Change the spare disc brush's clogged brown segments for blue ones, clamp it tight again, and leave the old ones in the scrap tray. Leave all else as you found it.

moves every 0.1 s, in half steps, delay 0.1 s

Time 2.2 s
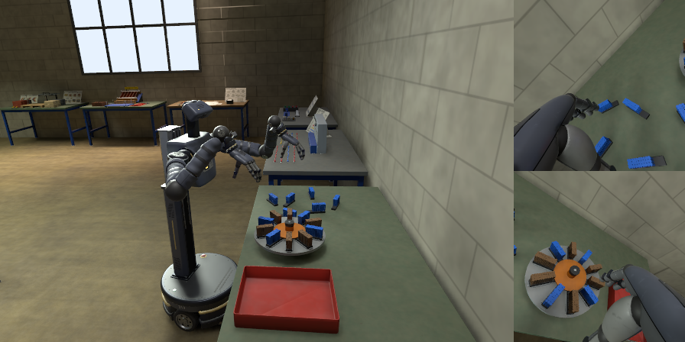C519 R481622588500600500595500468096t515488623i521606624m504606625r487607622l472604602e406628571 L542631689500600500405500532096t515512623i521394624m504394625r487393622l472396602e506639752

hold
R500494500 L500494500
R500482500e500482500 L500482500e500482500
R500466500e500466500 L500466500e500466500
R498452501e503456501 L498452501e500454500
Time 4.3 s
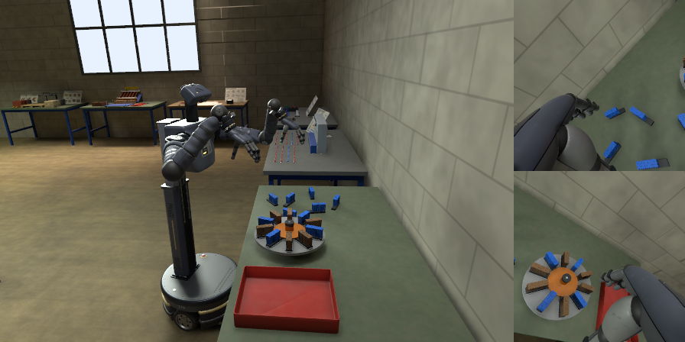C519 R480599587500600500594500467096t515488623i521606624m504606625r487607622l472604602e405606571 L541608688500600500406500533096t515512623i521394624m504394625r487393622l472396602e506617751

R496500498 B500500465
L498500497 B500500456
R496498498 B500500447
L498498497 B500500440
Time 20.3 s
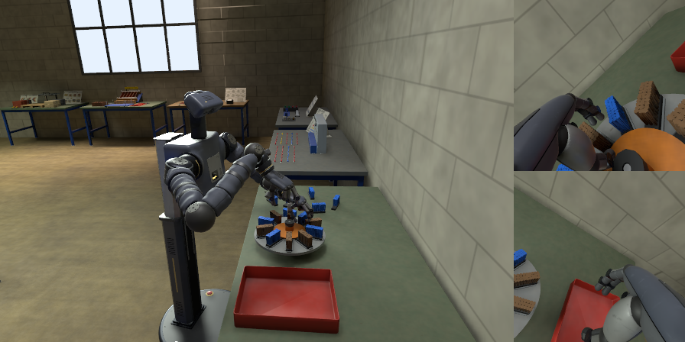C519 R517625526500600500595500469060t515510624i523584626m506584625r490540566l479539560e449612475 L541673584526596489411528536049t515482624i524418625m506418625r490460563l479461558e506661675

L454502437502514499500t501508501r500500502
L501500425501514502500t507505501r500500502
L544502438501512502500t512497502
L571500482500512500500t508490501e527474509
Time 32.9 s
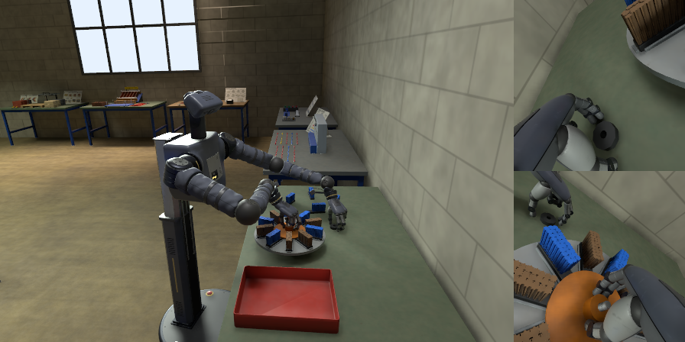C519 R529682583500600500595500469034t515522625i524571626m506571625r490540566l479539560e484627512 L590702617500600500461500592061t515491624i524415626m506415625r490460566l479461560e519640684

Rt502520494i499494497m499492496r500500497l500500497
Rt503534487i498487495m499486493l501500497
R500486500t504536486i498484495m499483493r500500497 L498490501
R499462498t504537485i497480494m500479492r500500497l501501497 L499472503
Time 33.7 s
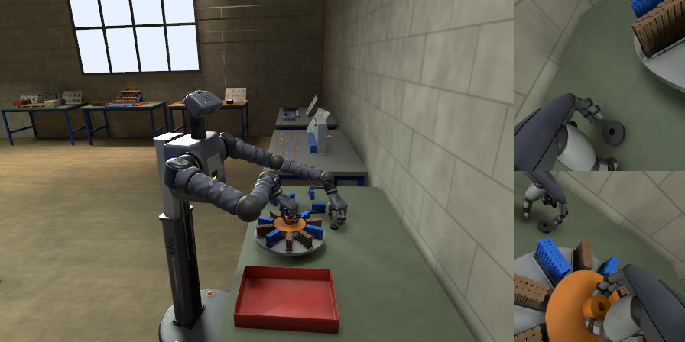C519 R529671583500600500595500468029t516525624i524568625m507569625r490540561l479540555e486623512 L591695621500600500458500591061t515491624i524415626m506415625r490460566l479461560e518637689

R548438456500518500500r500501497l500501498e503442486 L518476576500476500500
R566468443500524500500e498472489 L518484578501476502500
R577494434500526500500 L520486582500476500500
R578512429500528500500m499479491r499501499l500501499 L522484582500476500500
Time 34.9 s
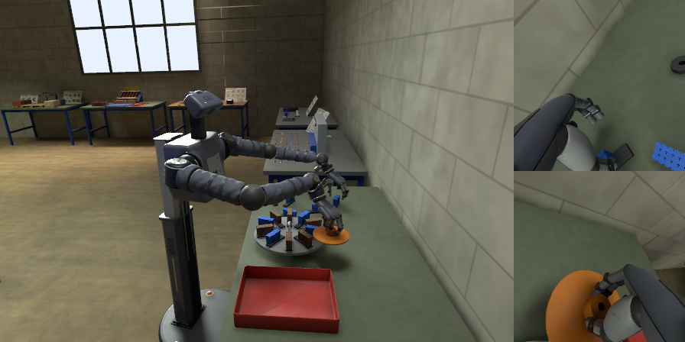C519 R571669545499600500566501425029t516525624i525567625m507570626r490543556l478542551e489614515 L604683672500600500417500556061t515491624i524415626m506415625r490460566l479461560e509627710

R544556464499516498500 L515504554500484500500
R533558473499510498500 L509514537502488499500
R519562486499506498500 L503518520
R507560496 L500510507500498500500
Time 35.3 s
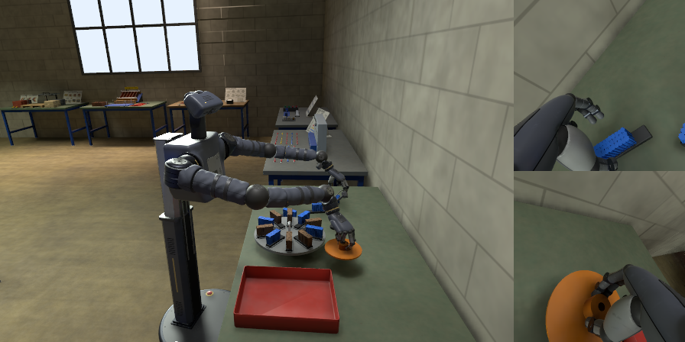C519 R581682536499600501555501417029t516525624i525567625m507570626r490543556l478542551e493620528 L607684685500600500411500545061t515491624i524415626m506415625r490460566l479461560e509627711

R498562504
R498562504
R499556506499500498500
R499544503
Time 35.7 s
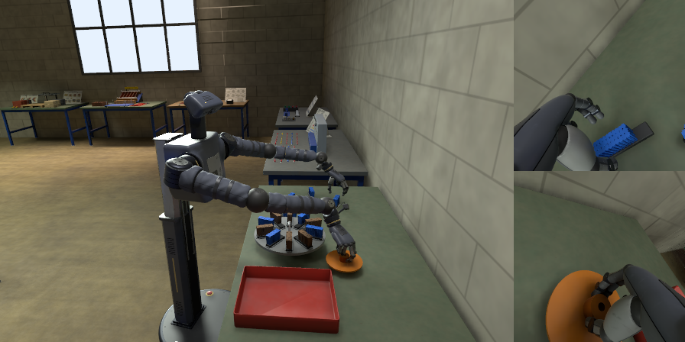C519 R581694536499600501555501417029t516525624i525567625m507570626r490543556l478542551e493625532 L607685685500600500411500545061t515491624i524415626m506415625r490460566l479461560e509627710

R498528501
hold
hold
R500500500
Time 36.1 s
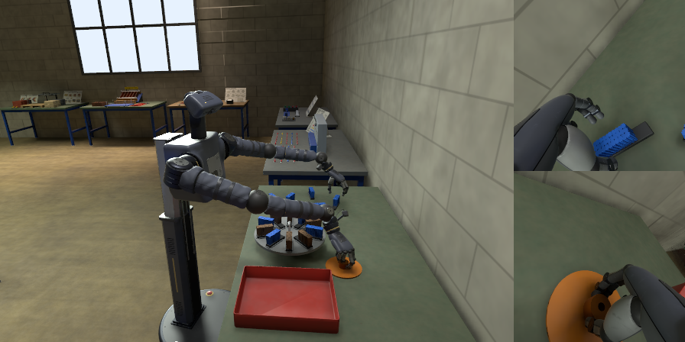C519 R581701536500600500555500416029t516525624i525567625m507569625r490543556l478542551e492629536 L607685685500600500411500545061t515491624i524415626m506415625r490460566l479461560e509627710

hold
hold
R500502500t500520494i498491497m499489496 L502514499t500495500i500507500m500505500
Rt500499500i500499500m500499500 L503530498i500509500
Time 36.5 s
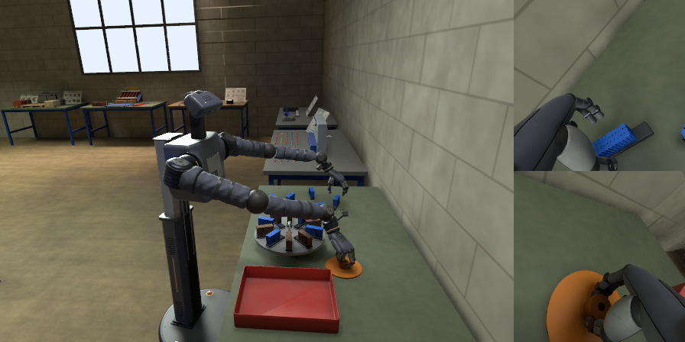C519 R581701536500600500555500416029t516525624i525567625m507569625r490543556l478542551e492629537 L607685685500600500411500545061t515491624i524415626m506415625r490460566l479461560e509627710

Rt500499500i500502500m500501500 L502540499i500504500m500505500
Rt500498500i500503500m501503500 L500540500t500496500i500503500m500505500
Rt500498500i500504500m500504500 L500530500502500499500t500496500
Rt500492500i500508500m500507500r500499502l500499501 L500518500t500499500m500501500
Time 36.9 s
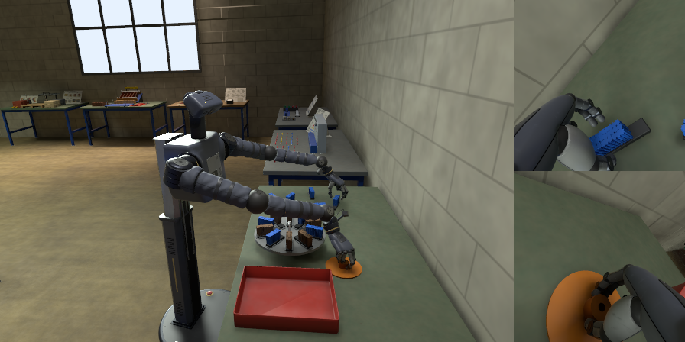C519 R581701536500600500555500416034t516522624i525569625m507572626r490543556l478542551e492629537 L607692685500600500411500545050t515486624i524422626m506421625r490460566l479461560e510630708

Rt500487500i500513500m500513500r500497503l500500503 L500508500t500492499i500505499m500503499r500500499l500499499
Rt500490500i499511500m500509500r500499505l501498505 Lt500499500i500501499m500501500r499500500
Rt499495500r500499503l500499503
Rr500500502l501498504 Lt500502500i500498500r500500501
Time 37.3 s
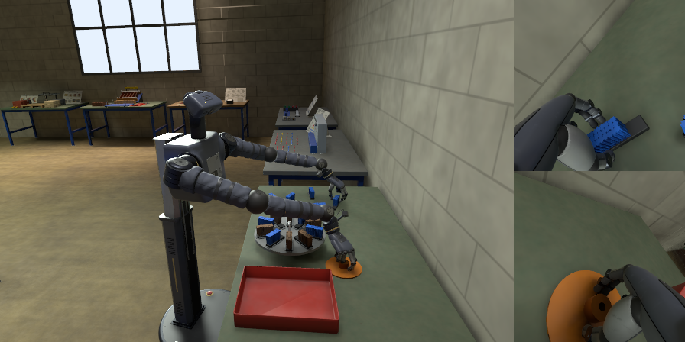C519 R581701536500600500555500416056t516511624i525581625m507583626r490541559l478541554e492629537 L608695685500600500410500545040t515481624i524426625m506425625r490460566l479461559e510631707

Rr500500502 Lt500496500i500503500m500504500
Rr500500502l501499503 Lt500488500i500511500m500511500
Rr500500502 Lm500511500
Rr500500502 Lt500489500i500511500m500512500
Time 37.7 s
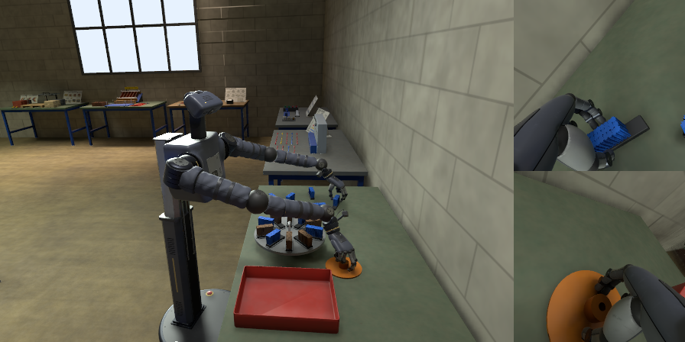C519 R581701536500600500555500416059t515510624i524583625m507584626r490541563l479539558e492629537 L608695685500600500410500545029t515475624i524431625m506431625r490460566l479460559e510631707

Rr500500502l500500501 Lt500497499i500501500m500502499r500500499
Rr500500502 Lt501485495i499506498m500506497r500500498l500500499
Lt503471488i498512496m499512494r500500497l500500497
Lt504465484i497517494m499517492r500500497
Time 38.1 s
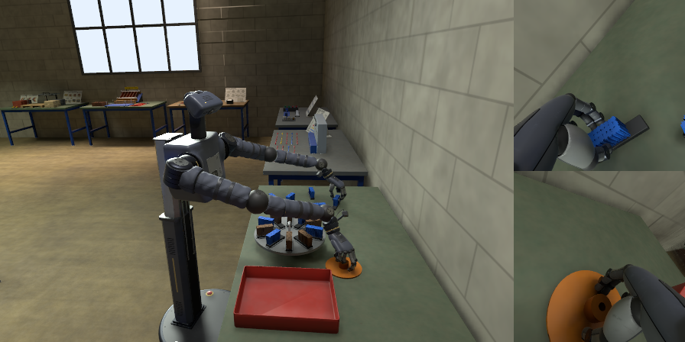C519 R581701536500600500555500416059t515510624i524583625m507584626r490541565l479539559e492629537 L608695685500600500411500545020t515470624i524436625m506436625r490460566l479460559e510631707

R499496498 L499496498r500500497
R499472498 L499480498t504467485i498519493m499519492r500500497l501499498
R500446500 L499462498r500500497l501499498
R497422507502502499500 L493444488500502500500r500500497l501499498e495472519
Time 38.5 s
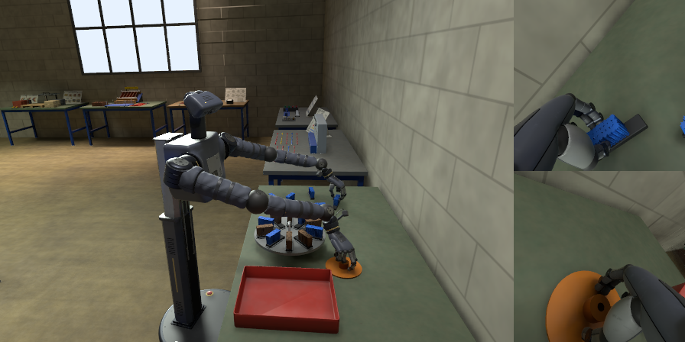C519 R581699536500600500555500416059t515510624i524583625m507584626r490541565l479539560e492628535 L608694685500600500411500545017t515468623i523436625m505436625r490460562l479460556e510631708

R490414518502504496500e498468459 L485438476500506500500t504466484r500500497l500500498e495470522
R481416538505508492500 L479442461500512500500e491478520
R469428557506512491500 L473456453498514501500r500499498l500500498e493484516
R461442573507514489500 L470462443498516501500
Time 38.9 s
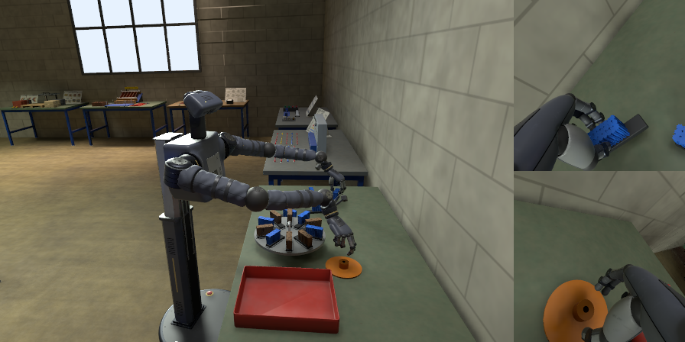C519 R580682540503600502552500415059t515510624i524583625m507584626r490541565l479539560e492621526 L605682680501600501413500549017t515469624i524437625m504437625r490460559l479459553e508625712

R455452584508518486500 L467468438500518500500
R453464595508520483500 L462474434500518500500r499499499l500499499
R453472599510520482500e508488521 L461478432500518500500
R454478601508520483500e514476534 L464480430498518501500
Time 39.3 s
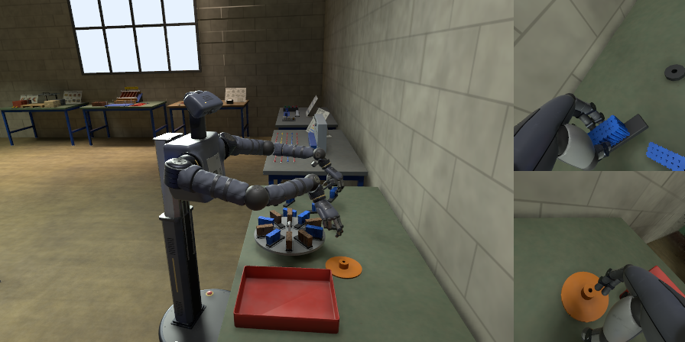C519 R571671557515599506541499409059t515510624i524583625m507584626r490541565l479539560e492619525 L598675667501600500419500559017t515469624i524437625m504437625r490459557l479459552e507623714

R455480598506520482500e517472543 L467482431498518501500t503466484r500499499
R455486595506518482500 L468490433501518502500
R461490585507518484500 L471498441500516500500
R470506565504514488500 L479508459500510500500
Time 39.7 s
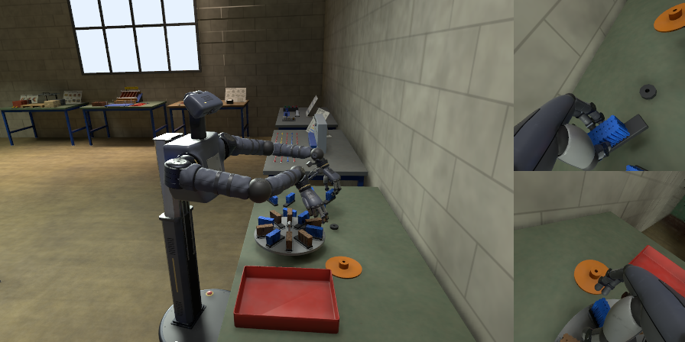C519 R561666580531595508526500404059t515510624i524583625m507584626r490541565l479539560e496615536 L590672651500600501429500570017t515469624i524437625m504437625r490458556l478458551e508624713

R480518543502508492500 L488518477500506500500
R489516521 L495516489
R497506507502502499500
hold
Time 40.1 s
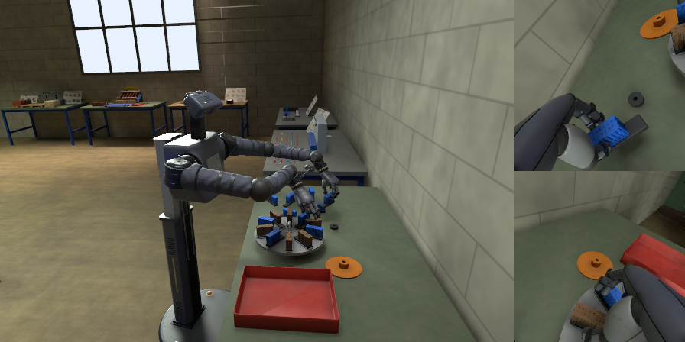C519 R557669588536593508521500402059t515510624i524583625m507584626r490541565l479539560e496618540 L588674646501600500432500573017t515469624i524437625m504437625r490458556l478458551e508625712

R499500498500500500500
R499502498t500504500i500496500m499495500
R501518497t500505500i500495500
R501534497t500505500i500495500m500494500
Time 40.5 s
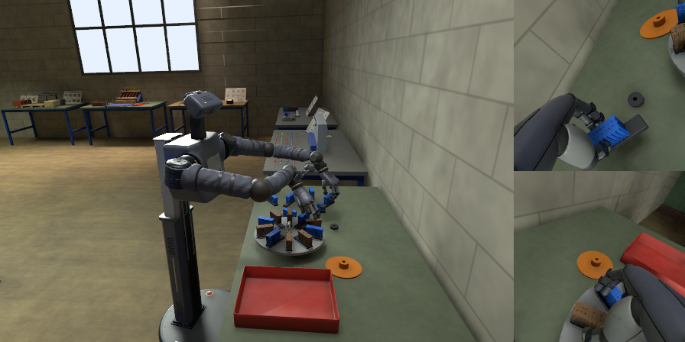C519 R557669588536593508520500402057t515511624i524583625m507583626r490541565l479539560e496618540 L588675646501600500432500573017t515469624i524437625m504437625r490458556l478458551e508625712

R499542498t500504500i500496500
R498542501t500508499i500496500m500495499l500500499
R498534501t500502500i500498500m500499500l500501500
R499522498t500508499i500496500m500496499l500501499
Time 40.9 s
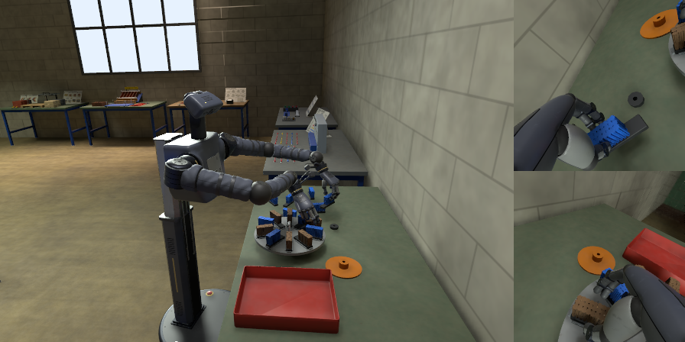C519 R557677588536593508520500402045t515517624i524577625m506576625r490541565l479539560e495622541 L588675646501600500432500573017t515469624i524437625m504437625r490458556l478458551e508625712

Rt500498500i500501500m500501500l501500500
Ri500501500 Lt503466484i496519492
hold
hold
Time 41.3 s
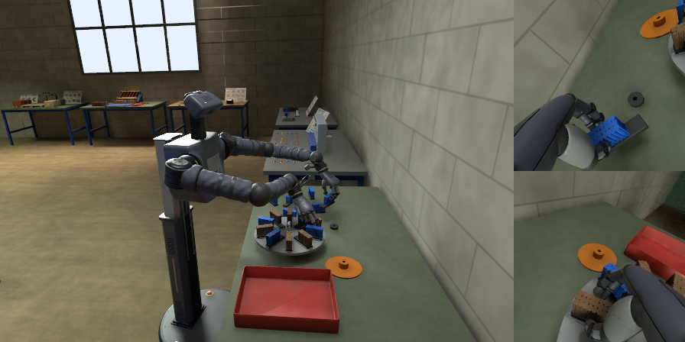C519 R557680588536593508520500402042t515519624i524576625m506576625r490541565l479539559e495623541 L588675646501600500432500573017t515469624i523436625m504437625r490458556l478458551e508625712

Rt500504500i500496500m500496500
Rt500511500i500488500m500488500
Rt500511500i500488500m500488500
Rt500510500i500488500m500488500
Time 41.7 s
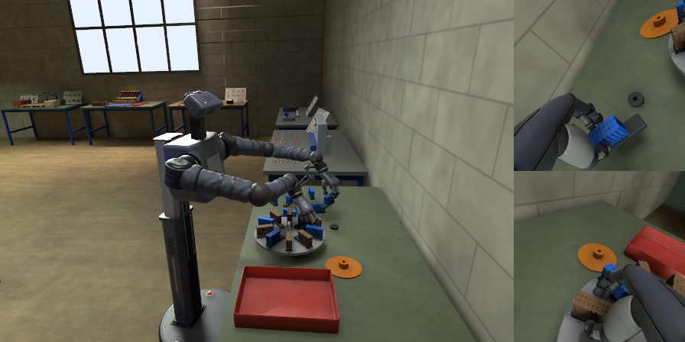C519 R557680588536593508520500402035t515522624i524571625m506571625r490541565l479539559e495623541 L588675646501600500432500573017t515469624i522436625m504437625r490458556l478458551e508625712

Rt500508500i500495500m500495500
Rt500499500i500499500m500500499 Lt502466484i499519493m501517491
Rt501514496i499494498m500494497r500500499l500500499
Rt503527489i498487495m499487494r500500497l500500498
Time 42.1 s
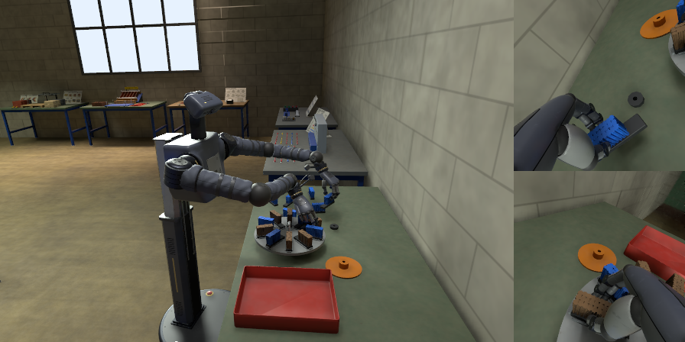C519 R557680588536593508520500402021t515528625i524563626m506563626r490541565l479539559e495623541 L588675646501600500432500573017t515469624i522436625m504437625r490458556l478458551e508625712

R500496500t505536483i497482492m499483492l500500497 L500496500
R500472500m499483492r500500497 L499482498
R499444498t504536483i496480492m499481491r500500497l501501497 L497468495500502500500
R494424487500496500500t504535484e503468475 L487460480500506500500
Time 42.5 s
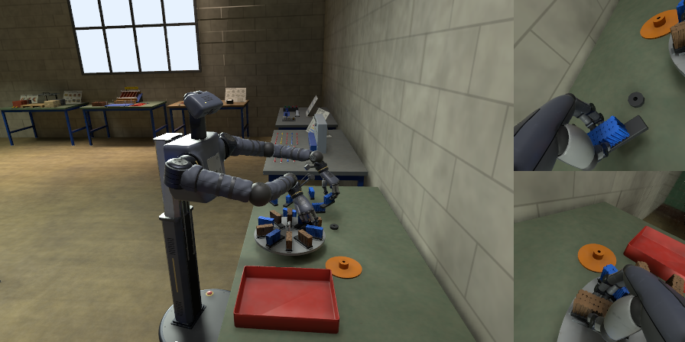C519 R557676588536593508521500402017t515531623i524563625m507562625r490541562l479539556e495620540 L588672646501600500432500573017t514469624i523437625m505437625r490458556l478458551e509624712

R490418473500490500500r500500497l501501498 L479460461500510500500
R482428448500480500500l500500498e491450421 L472466447500514500500
R473448425500470500500t504534485m498483492r500501497l500500498e478442391 L470474439500516500500
R467474412500464500500t504533485i499481493l500500498e461454376 L467482436500518500500
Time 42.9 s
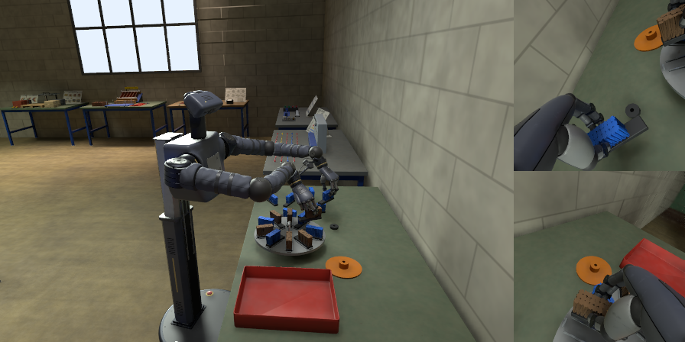C519 R555662582536593510528500404017t515530624i522562625m507562625r490541559l479540554e495613531 L584666640501600500437500577017t514469624i523437625m505437625r490458556l478458551e510623711

R466492410501462502500e446474374 L464490433500518500500
R466506410501462502500t503532486m499483493r499501499l500501499 L464492433501518502500e519504477
R468510409500462500500i497483494m499484493r499501499 L464490433501518502500
R467514408500462500500t503531487 L463490431500518500500
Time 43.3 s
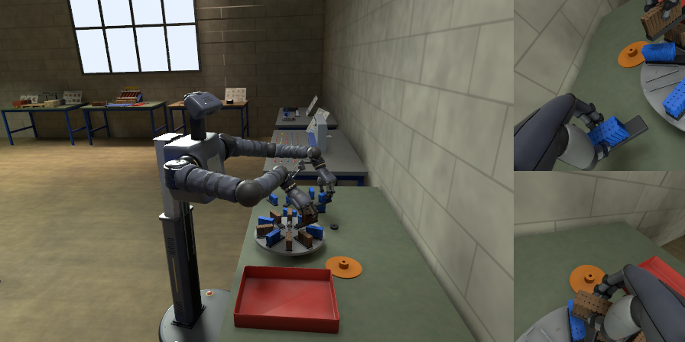C519 R548659564532593520553500415017t515530624i525562625m507562625r490542557l479540552e484607505 L577663626500600500447500585017t514469624i523437625m505437625r490458556l478458551e514625706

R467518408500462500500t504529488i497484494r500501499l500501499 L462496430498518501500
R471514410500462500500t504528489i497485494m498485493 L464494430498518501500
R472514412501462502500t503527489e393506425 L466496434500518500500
R470514413500462500500t503527490i497486495e390508436 L467498436500518500500
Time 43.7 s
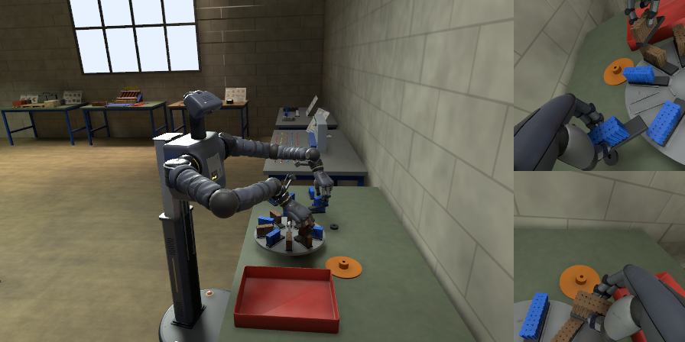C519 R542663545525593528574500433017t515530624i525562625m507562625r490543556l478542551e464606484 L569662611500600500459500591017t514469624i523437625m505437625r490458556l478458551e518626699

R467516412500462500500t503526490m499486494 L466500437499518498500
R467516412500462500500t504527490 L468508440499516498500
R469518411500462500500 L469516446500514500500
R470524413500462500500 L473524453500512500500
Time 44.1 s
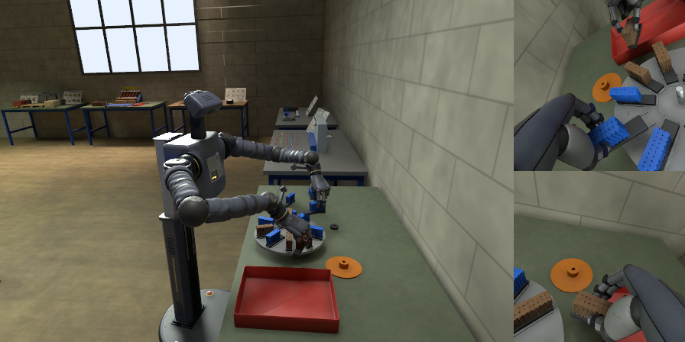C519 R534666524515593534592500460018t515530624i524562625m507562625r490543556l478542551e438605471 L562663596501600500473500596017t514469624i523437625m505437625r490458556l478458551e522629688

R469530416500464500500 L479532461500510500500
R474538427500470500500 L486538473498508501500
R479548440500476500500 L493542485
R487558463500482500500t503528489 L497540495
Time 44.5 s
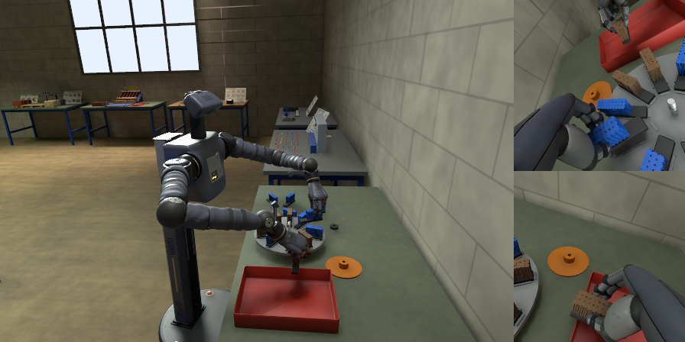C519 R528672509507593537598501480018t515530624i524562625m507562625r490543556l478542551e429605469 L558668589501600500479500598017t514469624i523437625m505437625r490458556l478458551e523632684

R493562481 L500532500
R497564495499496498500e517518504 L499520503
R497562499e519516505
R498554501t504529488i497485494m498485493
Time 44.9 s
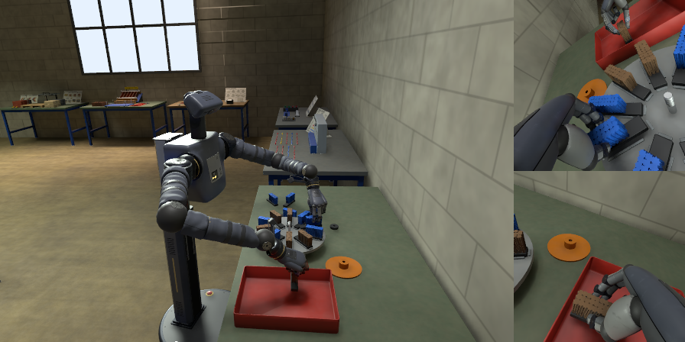C519 R526685503504593537599500489018t515530624i524562625m507562625r490543556l478542551e430608469 L558676588500600500479500598017t514469624i523437625m505437625r490458556l478458551e522635684

R497542499
R498524501
hold
Rt504531487i497484494
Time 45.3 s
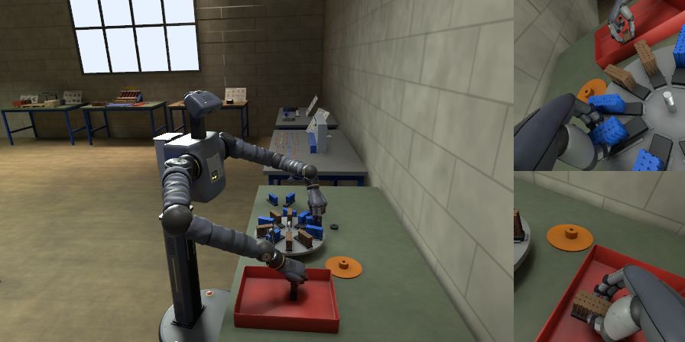C519 R526694504504593537599500489017t515529624i524562625m505561625r490543556l478542551e432611470 L557676588500600500479500598017t514469624i523437625m505437625r490458556l478458551e522635684

hold
Rt503525491i498488496m500489495
Rt501509498i500496499m500496499 L499506503499500503500
Rt500499500i501501500m500501500 L499514503499500506500
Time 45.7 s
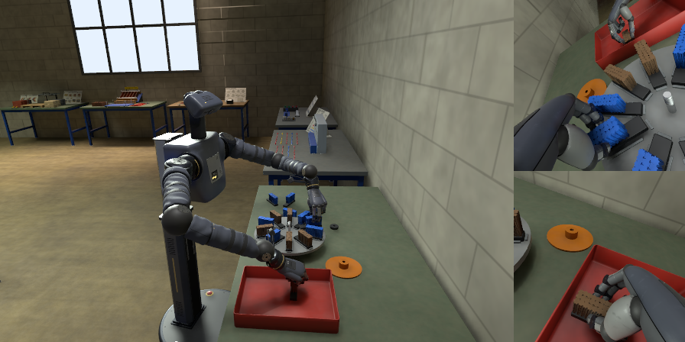C519 R526694504504593537599500489018t515529624i523562625m505562625r490543556l478542551e432611470 L557676588500600500479501598017t514469624i523437625m505437625r490458556l478458551e522635684

Rt500498500i500502500m500502500 L499516503499500506500
Rt500497500i500503500m500503500 L498514501
Rt500497500i500504500m500504500 L500512500
Rt500492500i500509500m500509500r500500503l500498504 L500512500
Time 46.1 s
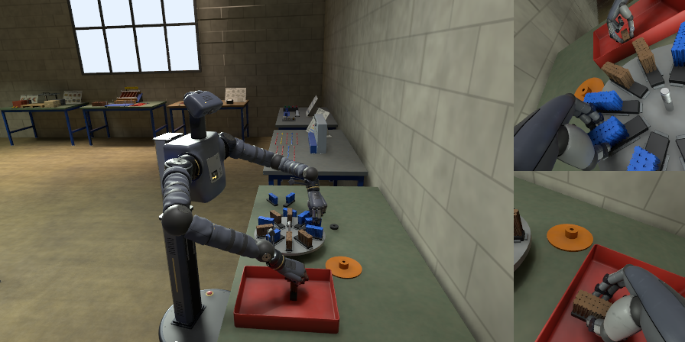C519 R526695504504593537599500489024t515526624i524565625m505564625r490543556l478542551e432612470 L557679589497600499479501598017t514469624i523437625m505437625r490458556l478458551e521636684

Rt500494500r500499504l500499503 L500508500
Rt500496500m501506500r500498507l501498506 L498506501
Rr500499504l501499503
Rr500501503l500500502
